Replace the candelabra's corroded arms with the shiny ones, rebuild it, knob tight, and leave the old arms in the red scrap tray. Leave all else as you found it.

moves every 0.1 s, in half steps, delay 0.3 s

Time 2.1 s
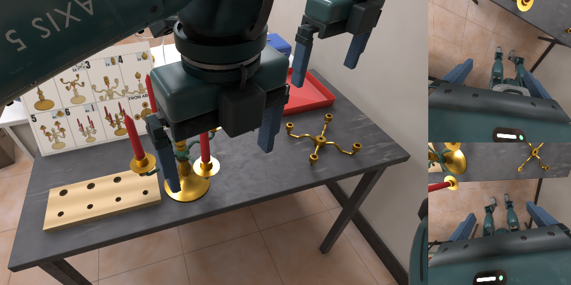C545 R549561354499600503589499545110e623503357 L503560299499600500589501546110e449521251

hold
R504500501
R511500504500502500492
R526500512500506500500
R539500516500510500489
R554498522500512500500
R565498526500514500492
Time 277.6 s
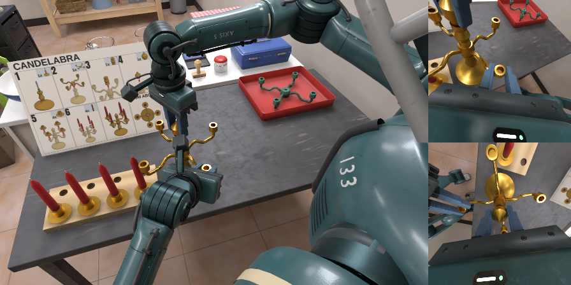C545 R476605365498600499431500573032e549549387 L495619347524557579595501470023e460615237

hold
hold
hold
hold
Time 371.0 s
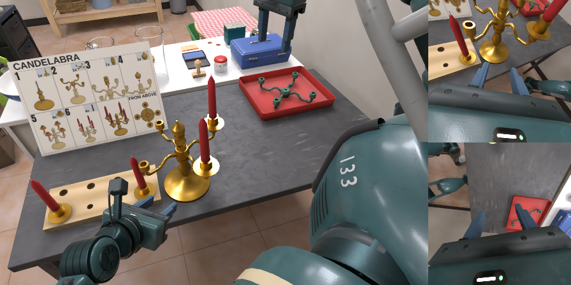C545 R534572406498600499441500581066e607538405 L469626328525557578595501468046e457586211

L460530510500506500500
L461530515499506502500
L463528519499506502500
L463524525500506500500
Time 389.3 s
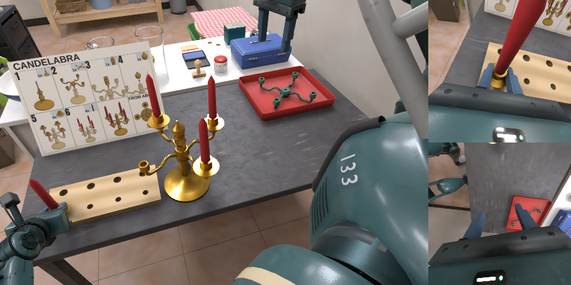C545 R534572406498600499441500581066e607538405 L396648339474558578595501531028e452601236

L500488500
L500490500
L500492500
hold
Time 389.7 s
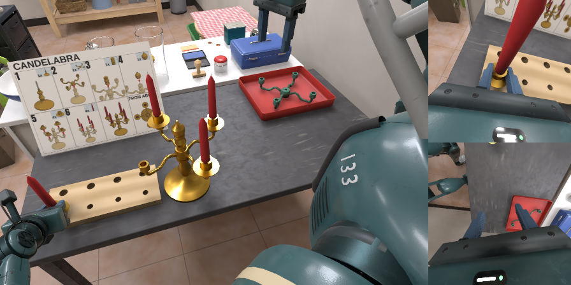C545 R534572406498600499441500581066e607538405 L396645339474558578595501531028e452599235

hold
L501498498
hold
hold
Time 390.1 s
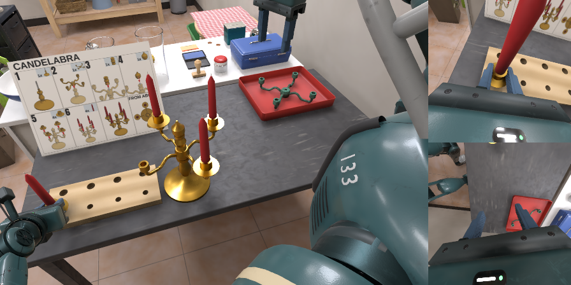C545 R534572406498600499441500581066e607538405 L396643339474558578595501531028e451599235

L500496500
L500488500
L499476502
L502468501
L504458501
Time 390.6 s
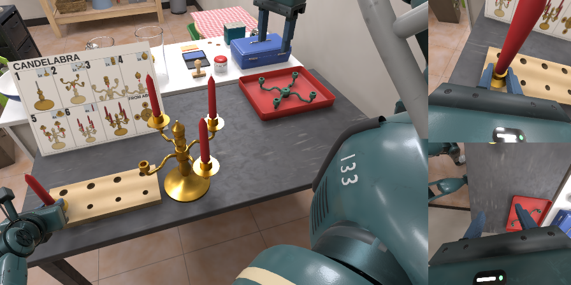C545 R534572406498600499441500581066e607538405 L396643339474558578595501531028e451598234

L509452502
L520452503502502501500
L532452507502504501500
L544454505500506500500
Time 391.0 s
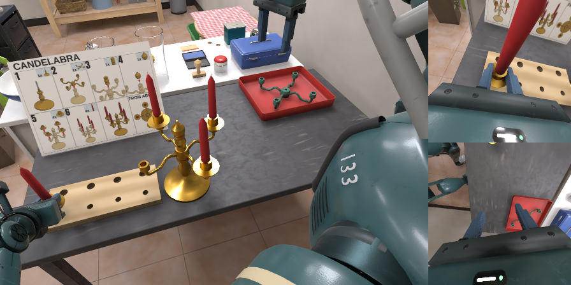C545 R534572406498600499441500581066e607538405 L396636339474558578595501531028e451596233

L552458507500506500500
L552460507500506500500
L553460510
L551460509500506500500
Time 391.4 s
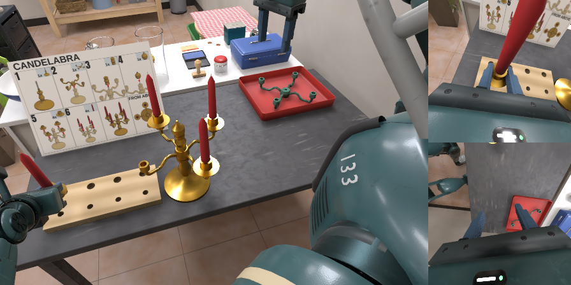C545 R534572406498600499441500581066e607538405 L403626340476557578596502528028e450592230

L551460509500506500500
L552460507500506500500
L554460508501506498500
L553460510501506498500
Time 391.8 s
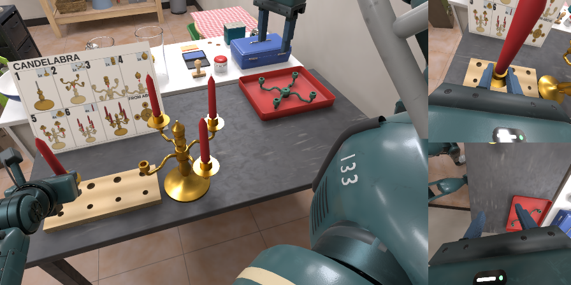C545 R534572406498600499441500581066e607538405 L414617342479557579597502525028e450589227

L553462510500506500500
L556464509500506500500
L557468511e495490506
L554476511500504500500
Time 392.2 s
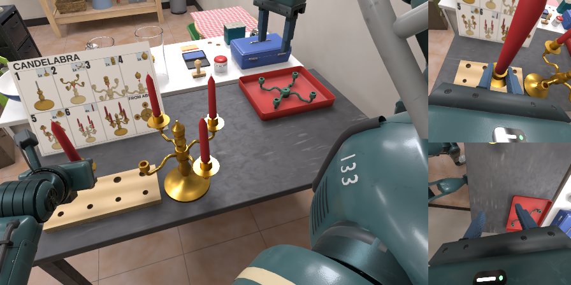C545 R534572406498600499441500581066e607538405 L426608344482557580598501521028e450587226

L550486510502504501500
L548494509500504500500
L548498509500504500500
L549500512
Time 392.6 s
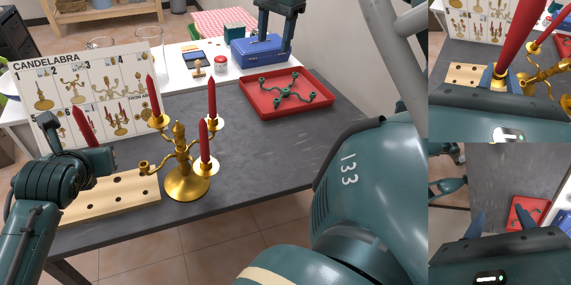C545 R534572406498600499441500580066e607538405 L438602346485557580598502517028e449585228

L547504511500502500500
L543508510
L537510508500502500500
L525512504
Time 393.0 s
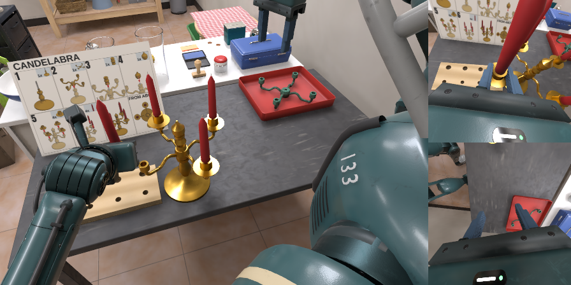C545 R534572406498600499441500581066e607538405 L447601348487557581599502515028e448587231

L512514501500502500500
L503514500
L500512500
L500510500
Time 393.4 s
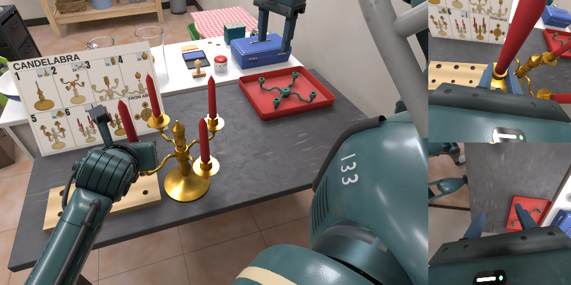C545 R534572406498600499441500581066e607538405 L457603350487557581599502514028e448590234

L500506500
hold
hold
hold
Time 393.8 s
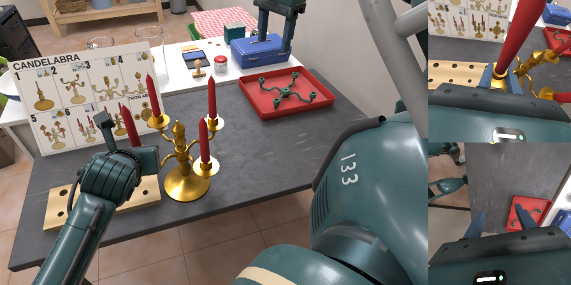C545 R534572406498600499441500581066e607538405 L457606350488557581599502513028e449591233

L500500500
hold
L500502500
L500504500
L500506500
L500508500
L500508500
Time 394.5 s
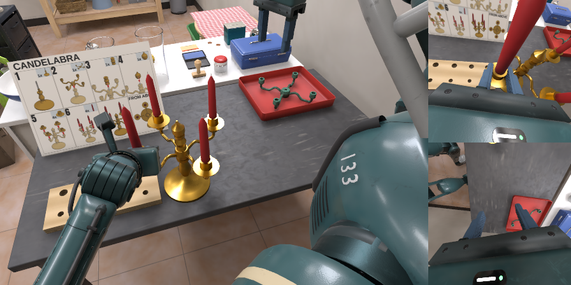C545 R534572406498600499441500581066e607538405 L457607350488557581599502513028e449591233

L500508500
L500508500
L500512500
L500498500500500500500
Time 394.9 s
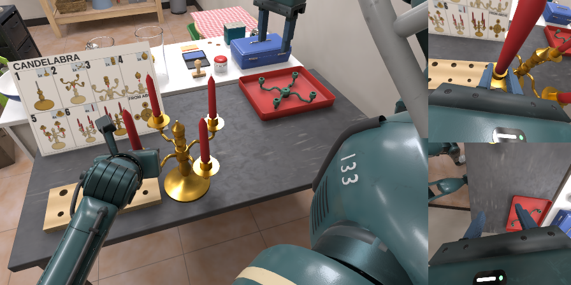C545 R534572406498600499441500581066e607538405 L457609350488557581599502513028e449592233

hold
L500492497500500500500
hold
hold
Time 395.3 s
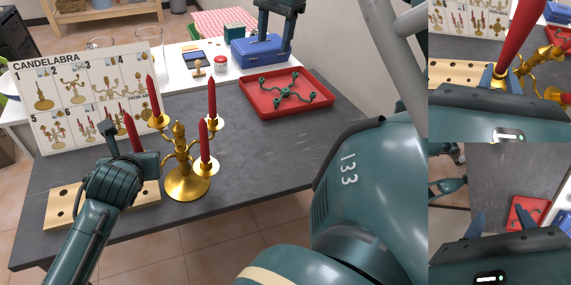C545 R534572406498600499441500581066e607538405 L457610351488557581599502513028e449592233

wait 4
L501502498
L500504500
L500508500
L500508500
L500508500
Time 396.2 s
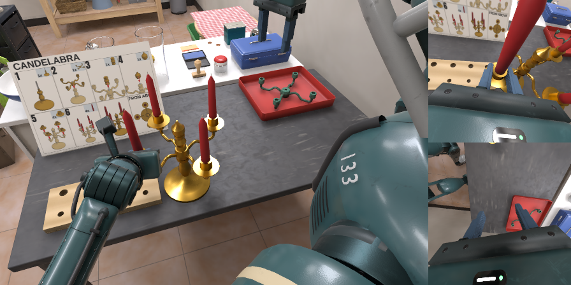C545 R534572406498600499441500581066e607538405 L457609350488557582599502513028e449592233

L501508498
L501510498
L500510500
L500510500
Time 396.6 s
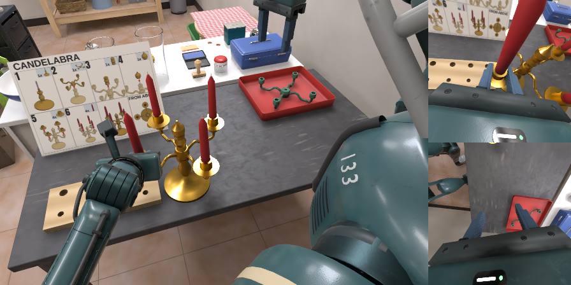C545 R534572406498600499441500581066e607538405 L457611351488557581599502513028e450593233

L500500500
hold
hold
hold
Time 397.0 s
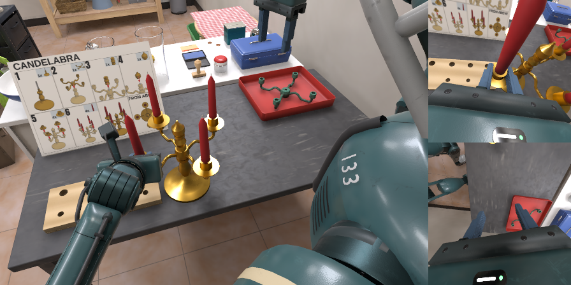C545 R534572406498600499441500580066e607538405 L457612350488556582599502513028e450593233

hold
hold
L500500500500500500519
hold
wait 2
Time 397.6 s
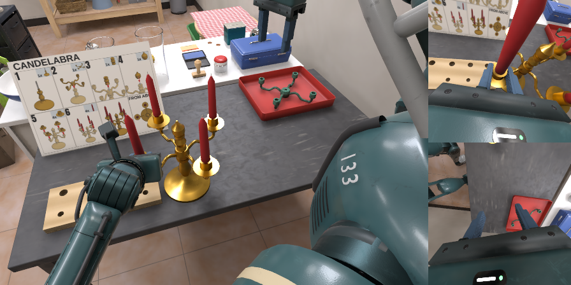C545 R534572406498600499441500581066e607538405 L457612351488557581599502513028e450593233

hold
hold
hold
hold
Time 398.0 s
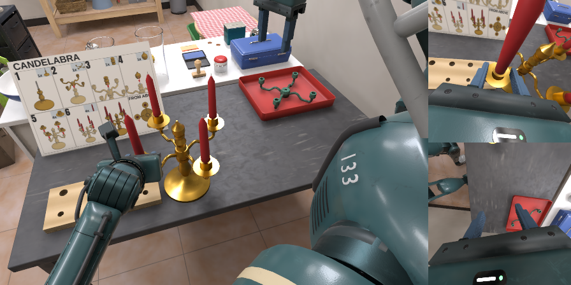C545 R534572406498600499441500581066e607538405 L457612351488557581599502513047e450593233

L501500496
L500500490500500500504
L502498481
L504496475
L506496469
L505496464
L503496462
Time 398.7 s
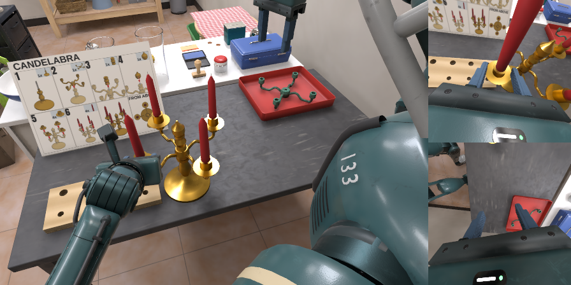C545 R534572406498600499441500581066e607538405 L457612349488557581599502513051e450592230

L501494463500500500505
L497494460
L494492458498500499511
L493490457
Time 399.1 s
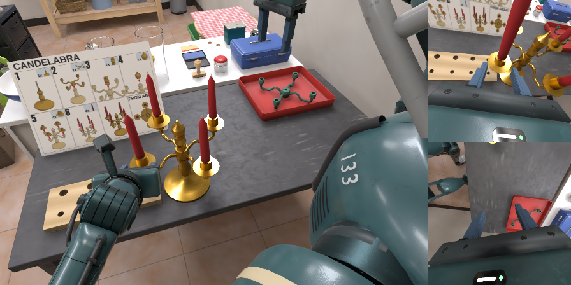C545 R534572406498600499441500580066e607538405 L458611341488557581599502513051e452588222

L487488458500500500507
L487488458
L486488459500500500505
L486490462
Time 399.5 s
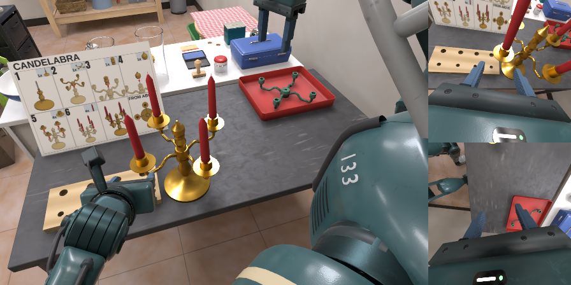C545 R534572406498600499441500581066e607538405 L457609333488557581599501513063e455580212

L489492469
L494494478
L497498488
hold
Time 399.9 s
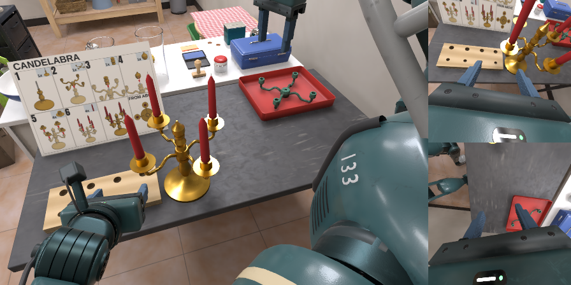C545 R534572406498600499441500581066e607538405 L454606322488557581599502514075e461570203

L498500499500500500505
hold
hold
L500500500500500500497
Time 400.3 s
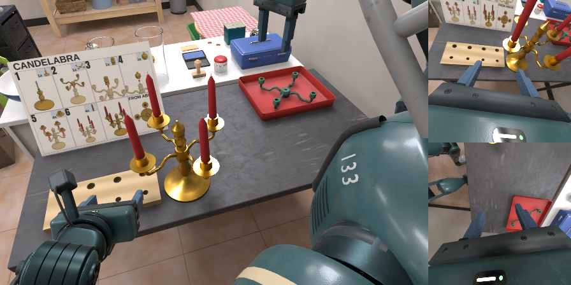C545 R534572406498600499441500581066e607538405 L453606319488557581599502513075e463566200

hold
hold
hold
hold
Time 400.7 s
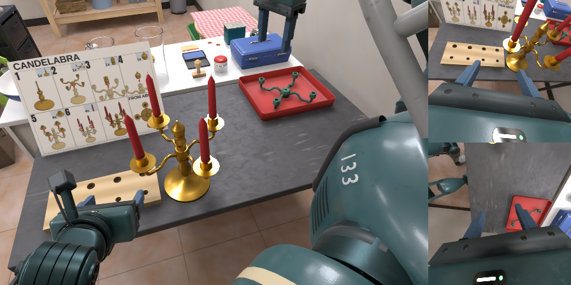C545 R534572406498600499441500581066e607538405 L453605319488557581599502513077e463566200

hold
hold
hold
hold
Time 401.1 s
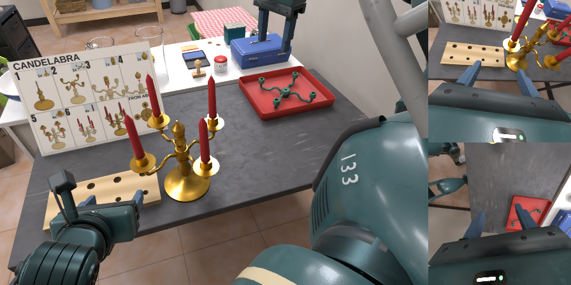C545 R534572406498600499441500581066e607538405 L453605319488557581599502513077e463566200

hold
hold
hold
hold
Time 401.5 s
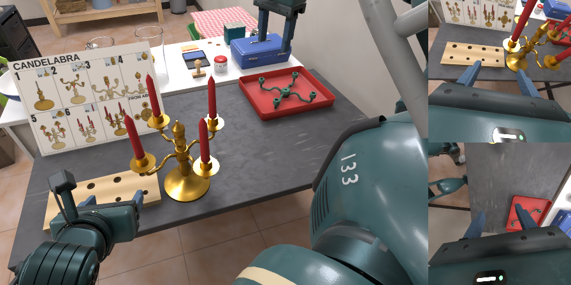C545 R534572406498600499441500581066e607538405 L453605319488557581599502513077e463566200

done
